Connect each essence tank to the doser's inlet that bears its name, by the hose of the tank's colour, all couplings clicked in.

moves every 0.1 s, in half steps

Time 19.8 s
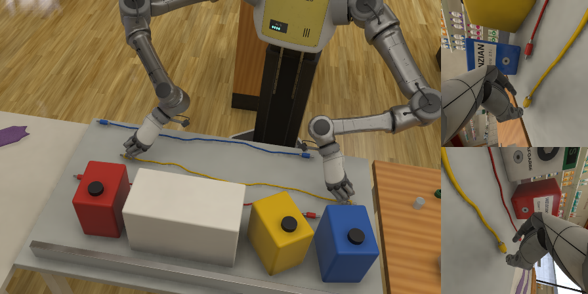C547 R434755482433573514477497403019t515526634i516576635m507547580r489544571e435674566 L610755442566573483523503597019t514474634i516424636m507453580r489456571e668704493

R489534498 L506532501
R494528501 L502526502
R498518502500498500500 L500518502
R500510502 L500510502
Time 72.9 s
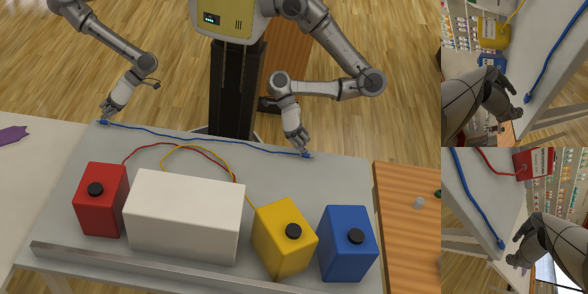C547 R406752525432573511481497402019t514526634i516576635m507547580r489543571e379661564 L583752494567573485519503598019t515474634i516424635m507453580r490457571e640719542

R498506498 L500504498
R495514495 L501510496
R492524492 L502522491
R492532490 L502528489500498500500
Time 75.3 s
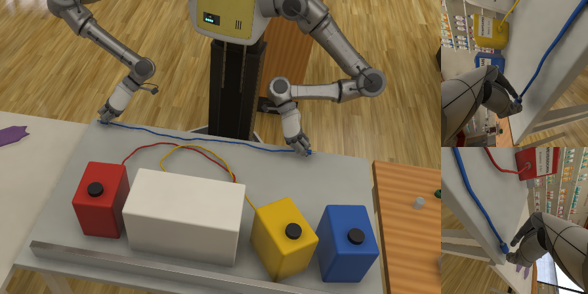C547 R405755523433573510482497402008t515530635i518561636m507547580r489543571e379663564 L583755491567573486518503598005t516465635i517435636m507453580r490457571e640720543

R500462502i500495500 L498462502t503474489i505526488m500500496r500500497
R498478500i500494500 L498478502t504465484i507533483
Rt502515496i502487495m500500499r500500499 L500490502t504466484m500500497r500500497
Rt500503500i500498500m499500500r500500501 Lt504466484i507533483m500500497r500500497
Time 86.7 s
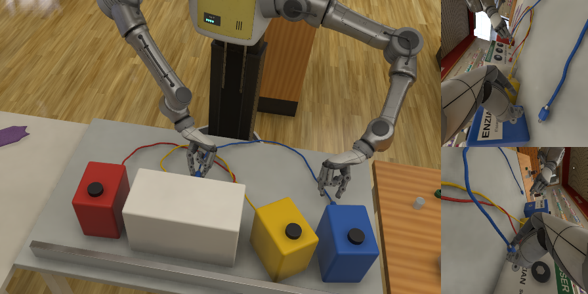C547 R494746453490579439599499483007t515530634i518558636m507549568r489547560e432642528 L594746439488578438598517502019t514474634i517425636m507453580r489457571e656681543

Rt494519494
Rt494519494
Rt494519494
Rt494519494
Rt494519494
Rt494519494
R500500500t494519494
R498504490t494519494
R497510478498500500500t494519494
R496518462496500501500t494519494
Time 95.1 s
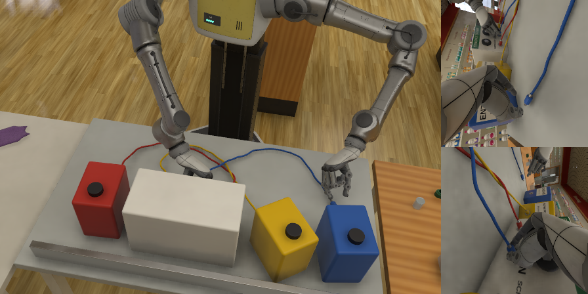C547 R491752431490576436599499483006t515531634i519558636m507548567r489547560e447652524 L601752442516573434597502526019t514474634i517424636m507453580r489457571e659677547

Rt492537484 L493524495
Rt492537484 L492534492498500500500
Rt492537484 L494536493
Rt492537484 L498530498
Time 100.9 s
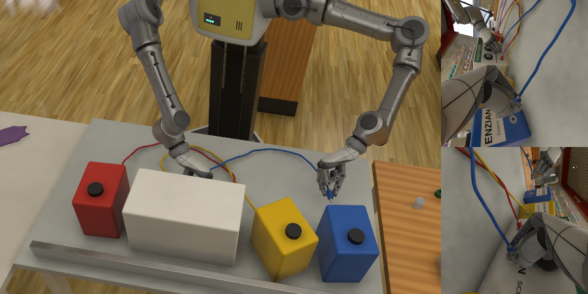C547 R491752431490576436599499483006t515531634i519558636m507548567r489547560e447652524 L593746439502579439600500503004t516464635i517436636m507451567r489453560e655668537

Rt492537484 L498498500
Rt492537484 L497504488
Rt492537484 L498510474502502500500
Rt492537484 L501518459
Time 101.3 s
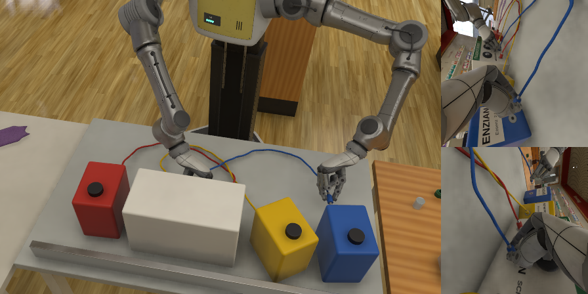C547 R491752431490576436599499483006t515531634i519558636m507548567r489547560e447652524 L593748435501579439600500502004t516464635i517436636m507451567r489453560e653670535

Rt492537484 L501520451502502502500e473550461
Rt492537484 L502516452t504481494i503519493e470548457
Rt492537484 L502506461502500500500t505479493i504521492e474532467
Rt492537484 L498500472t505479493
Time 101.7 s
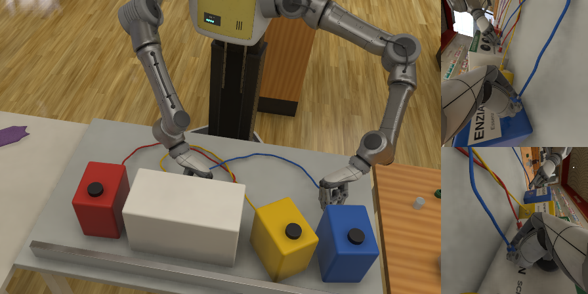C547 R491752431490576436599499483006t515531634i519558636m507548567r489547560e447652524 L593752425500581441600500501004t516464635i518436636m507451567r489453560e648678528

Rt492537484 L499500484t505477492i504523491
Rt492537484 Lt505481494i502519493
Rt492537484 Lt504482494
Rt492537484 Lt504482494
Rt492537484 Lt504481494
Rt492537484
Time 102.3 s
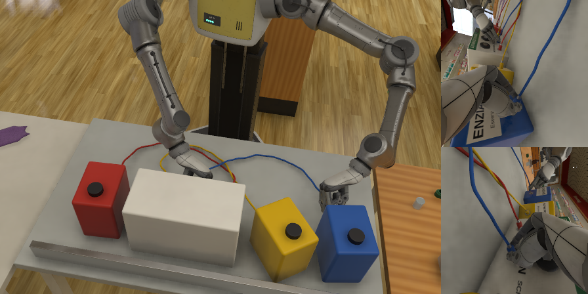C547 R491752431490576436599499483006t515531634i519558636m507548567r489547560e447652524 L593752423501580441600500501004t516464635i517436636m507451567r489453560e647679526

Rt492537484 L498496502
Rt492537484 L499496496500498500500
Rt492537484 L500496492
Rt492537484 L502498491498498498500
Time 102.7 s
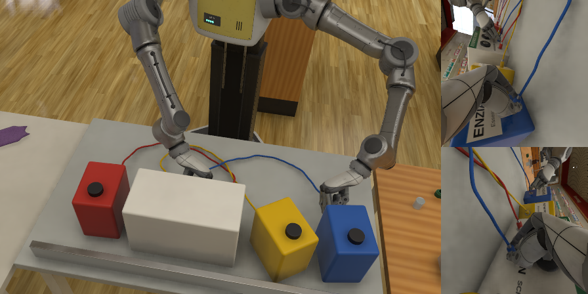C547 R491752431490576436599499483006t515531634i519558636m507548567r489547560e447652524 L593752422501580441600500502004t516464635i517436636m507451567r489453560e646679525

Rt492537484 L501498494
Rt492537484 L500496498
Rt492537484 Lt505479493i504521492
Rt492537484 Lt505475491i505525489
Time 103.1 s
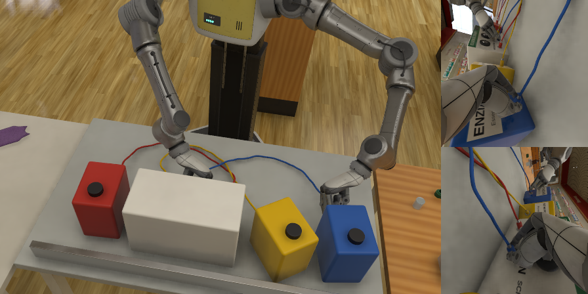C547 R491752431490576436599499484006t515531634i519558636m507548567r489547560e447653524 L593752421502580440600500502004t516464635i518436636m507451567r489453560e646680525

Rt492537484 Lt505472489i505528487
Rt492537484 Lt506468486i506532484
Rt492537484 Lt506464484i507534482
Rt492537484 L498496502t507463483i508536481
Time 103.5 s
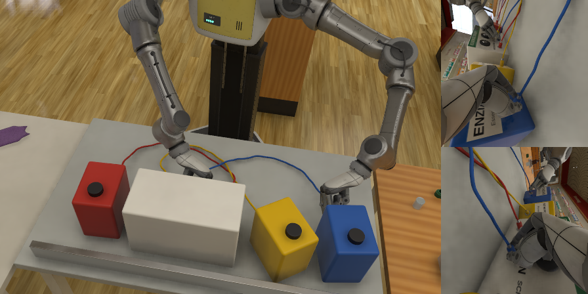C547 R491752431490576436599499483006t515531634i519558636m507548567r489547560e447652524 L593752421502580440600500502004t516464635i517436636m507451567r489453560e646680525

Rt492537484 L499496513500500500500t506463483
Rt492537484 L498496519t506463483
Rt492537484 Lt506468486i507532484
Rt492537484 L498496509t505475491i505524490
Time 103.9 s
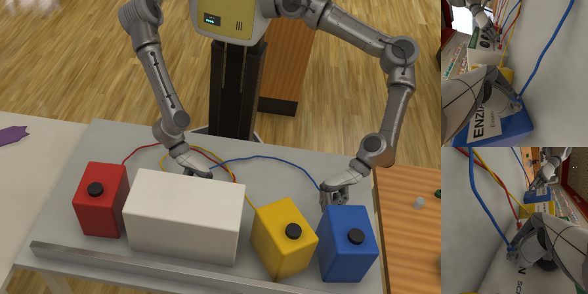C547 R491752431490576436599499483006t515531634i519558636m507548567r489547560e447652524 L593752423502580440600500502004t516464635i517437636m507451567r489453560e647679526

Rt492537484 Lt504482494i503518493
Rt492537484 Lt504482494
Rt492537484 Lt504482494
Rt492537484 Lt504482494
Rt492537484 L498496502
Rt492537484 L499492496
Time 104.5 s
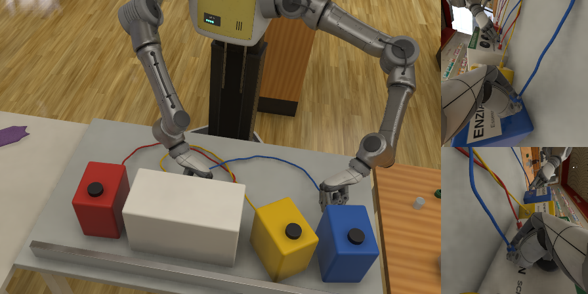C547 R491752431490576436599499483006t515531634i519558636m507548567r489547560e447652524 L593752423502580440600500502004t516464635i517436636m507451567r489453560e647679526

Rt492537484 L502490491500502500500
Rt492537484 L502492491
Rt492537484 L500496492
Rt492537484 L499496496
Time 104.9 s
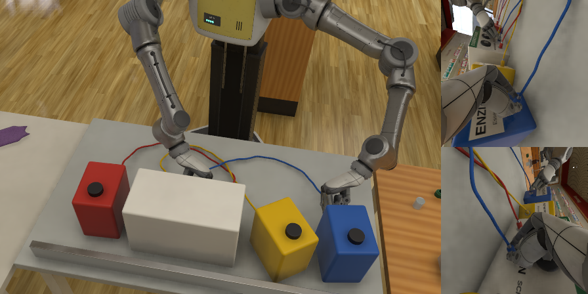C547 R491752431490576436599499483006t515531634i519558636m507548567r489547560e447652524 L593751420501580440600500501004t516464635i517436636m507451567r489453560e646679524

Rt492537484
Rt492537484
Rt492537484
Rt492537484
Rt492537484 L500498502
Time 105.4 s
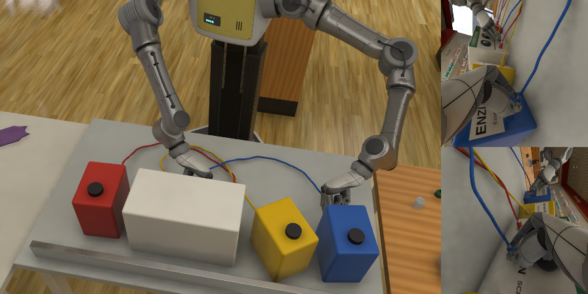C547 R491752431490576436599499483006t515531634i519558636m507548567r489547560e447652524 L594751420501580440600500501004t516464635i517436636m507451567r489453560e646679524

Rt492537484 L502498500
Rt492537484 L502498498t504479493i504522491
Rt492537484 L499498496t505476491i505525489
Rt492537484 L500498492t505472489i506528487
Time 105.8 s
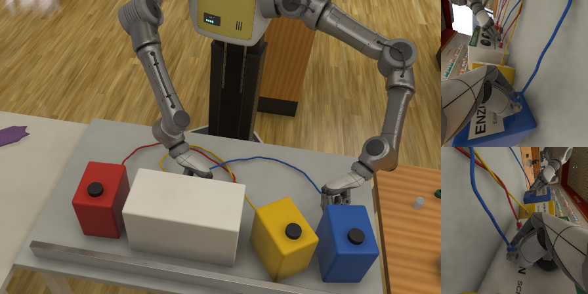C547 R491752431490576436599499483006t515531634i519558636m507548567r489547560e447652524 L594751420501580441600500501004t516464635i517436635m507451567r489453560e645680524

Rt492537484 L501498487t505469487i506531485
Rt492537484 L501498485t506465485i507534483
Rt492537484 L501496485t506463483i508536481
Rt492537484 L502496483t506464484
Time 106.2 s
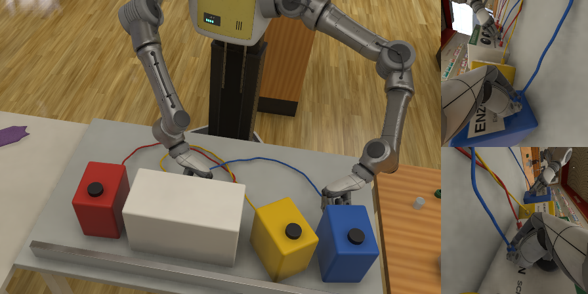C547 R491751431490576436599499484006t515531634i519558636m507548567r489547560e447653524 L594751418501581441600500501003t516463634i517436635m507451567r489453560e644681522

Rt492537484 L502498481t506464484
Rt492537484 L503498485t506464484
Rt492537484 L502496489t505463482i507535481
Rt492537484 L503498495t504463482
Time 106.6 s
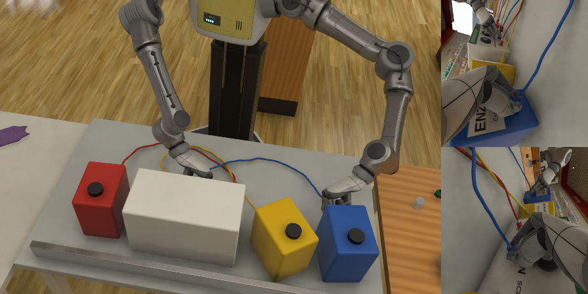C547 R491751431490576436599499484006t515531634i519558636m507548567r489547560e447653524 L594751417501581441600500501003t516463634i517436636m507451567r489453560e643681521

Rt492537484 L502498500t505463482
Rt492537484 Lt505464483i507536481
Rt492537484 L500496500t505464483
Rt492537484 Lt505464483
Rt492537484 Lt504464483
Rt492537484 L500496500t504463483
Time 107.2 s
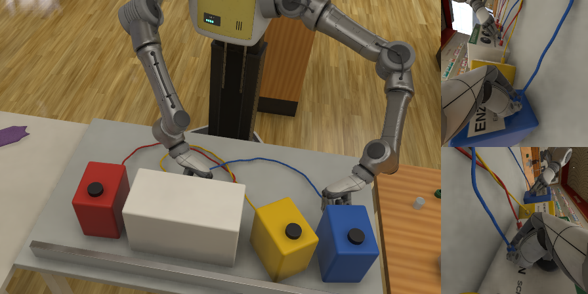C547 R491752431490576436599499484006t515531634i519558636m507548567r489547560e447652524 L594751417501580441600500501003t516463634i517436636m507451567r489453560e643681522

Rt492537484 L501496506t504463483
Rt492537484 L500496510t504463483
Rt492537484 Lt504464483
Rt492537484 Lt504463482
Rt492537484 Lt504463482
Rt492537484 Lt504463482
Rt492537484 L499496504t504463482
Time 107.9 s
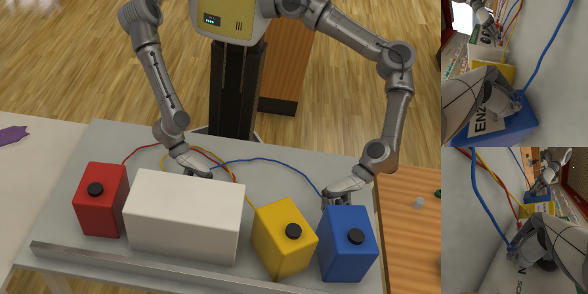C547 R491752431490576436599499483006t515531634i519558636m507548567r489547560e447652524 L594752417501580440600500501003t516463634i517436636m507451567r489453560e644681522

Rt492537484 Lt504463482
Rt492537484 Lt504463482
Rt492537484 Lt504463483
Rt492537484 L499496504t504463483
Rt492537484 Lt504463482
Rt492537484 Lt504463482
Rt492537484 Lt504463482
Rt492537484 Lt504463482
Rt492537484 L499496504t504463482
Rt492537484 Lt504463482
Rt492537484 Lt504463482
Rt495535486i505466480 Lt504465484i507535482
Rt495518495i502483493 Lt501482494i503518494
Rt500499500i499500500 L500496508t500500499i500500501
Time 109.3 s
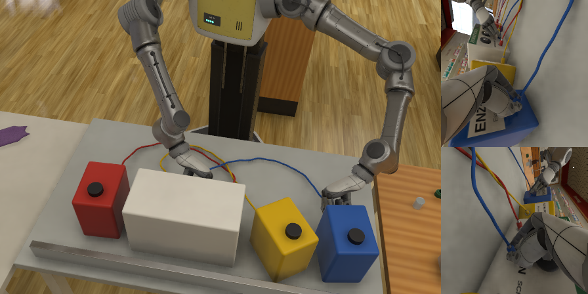C547 R491752431490576436599499483007t515530634i518558636m507548567r489547560e447652524 L594751417501580440600500501004t516463634i517435636m507451567r489453560e644681522

Ri500501500 Lt500501500i500499500
hold
Rt500500499i501500499 Lt500501500i500501499
Rt500499499i500500499 Lt500501500i500500499
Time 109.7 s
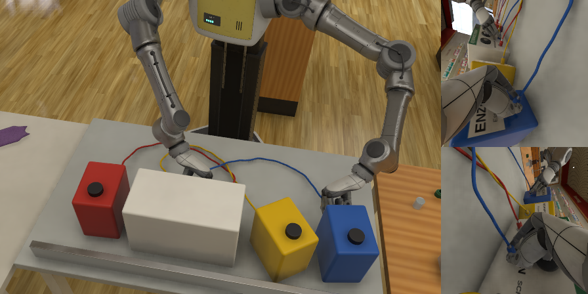C547 R491751431490576436599499483009t515529633i518561636m507548567r489547560e447652524 L594751418501580440600500502007t516465634i517433636m507451567r489453560e644681522

Rt499495499i499505499m500500501r500499501 Lt499505500i499496499m500500501r500501501
Rt499494500i499513499m500499505r500498505 Lt499507500i500492499m500501505r500502505
Rt499493501i499516500m500497506r500497507 Lt499508500i500490500m500503506r500501506
Rt500497501i499510500m500500506r500498507 Li500494500m500500506r500501506
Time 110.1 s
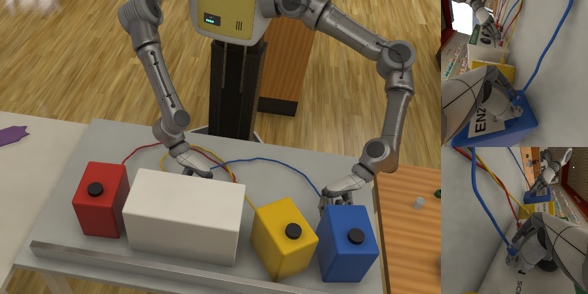C547 R491751431490576436599499483022t514522634i517575635m507546572r489544566e447652524 L594751418501580440600500502018t515473634i516424635m507453572r489455565e644681522

Rt500500501m500500507r500499506 Li500499500m499500507r500501506
Rt500503500i499500500m500501507 Lm499500507r500501505
Lm500501504r500501504
Rt501503500r500500501 Lm500500502
hold
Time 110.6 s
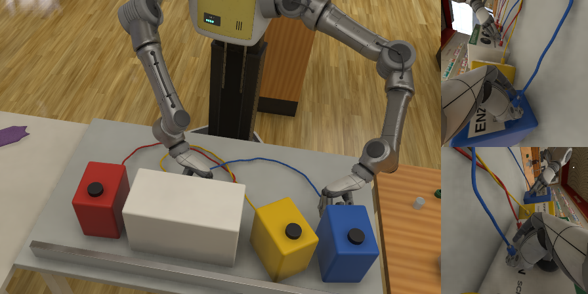C547 R491751431490576436599499483020t514525634i516576635m507547580r489544571e447652524 L594751418501580440600500502020t514474634i517424635m507453579r489457571e644681522

Lm500499501
R499494506 L499492506
R500488510 L500486510m500500501
R501478522 L499476523
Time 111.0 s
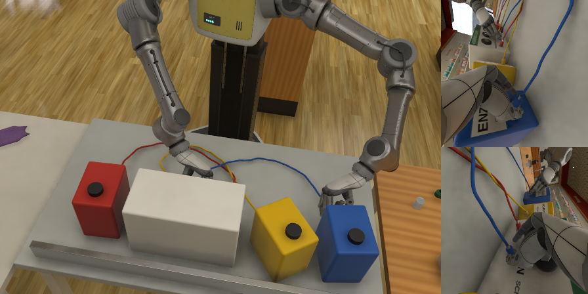C547 R491750432490576436599499483019t515526634i516576635m507547580r489544571e446651524 L594750419501580440600500502020t514474634i517424635m507453580r489457571e645680523

R503468540 L498466537
R504456556 L498456554
R510448572 L495448571
R512450581 L495446579
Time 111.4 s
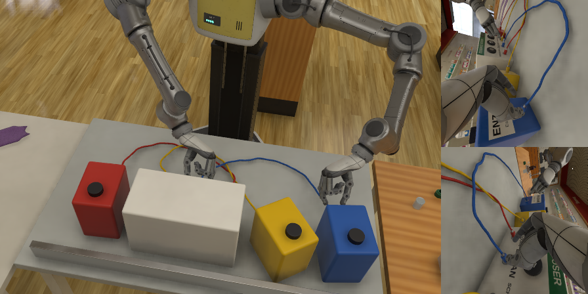C547 R493741444490576436599499483019t515526634i516576635m507547580r489544571e438641527 L593741431502580440600499502020t514474634i517424635m507453580r489457571e651670530

R512452583 L497450579
R509464568 L498462564
R506476546 L498476546
R504488526 L499488525
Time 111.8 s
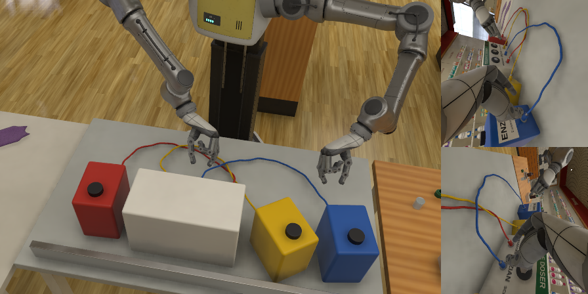C547 R495734457490576436599499483019t515526634i516576635m507547580r489544571e429634532 L593734443501580440600500502020t514474634i517424635m507453580r489457571e655658539

hold
hold
hold
hold
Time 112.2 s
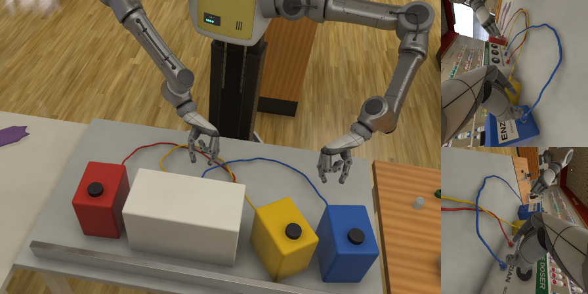C547 R495734457490576436599499483019t515526634i516576635m507547580r489544571e429633532 L593734443501580440600500502020t514475634i517424635m507453580r489457571e655657540

L499496506
hold
hold
hold
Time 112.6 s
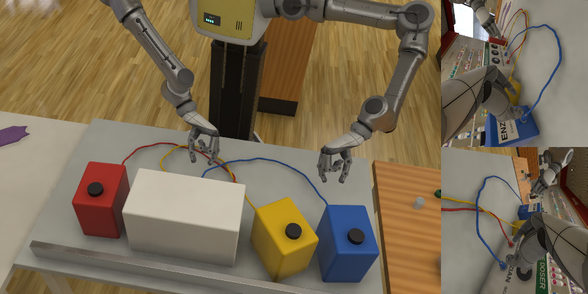C547 R495734457490576436599499483019t515526634i516576635m507547580r489544571e429633532 L593734443501580440600500502020t514475634i517424635m507453580r489457571e655657540

hold
hold
hold
hold
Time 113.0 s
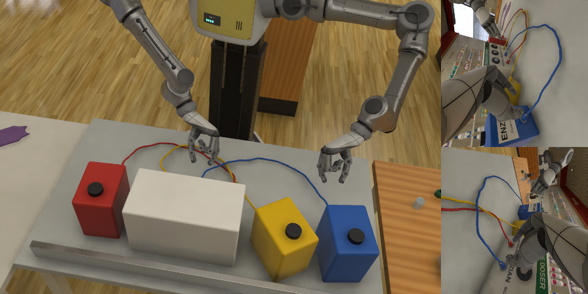C547 R495734457490576436599499483019t515526634i516576635m507547580r489544571e429633532 L593734443501580440600500502020t514475634i517424635m507453580r489457571e655657540

hold
hold
hold
hold
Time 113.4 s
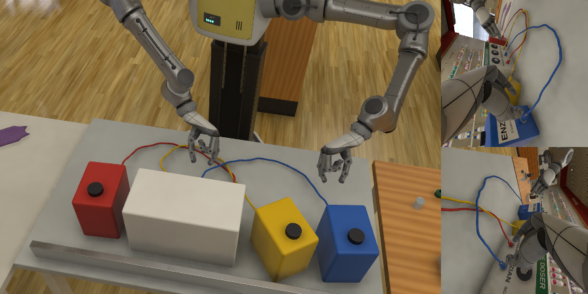C547 R495734457490576436599499483019t515526634i516576635m507547580r489544571e429633532 L593734443501580440600500502020t514475634i517424635m507453580r489457571e655657540

done
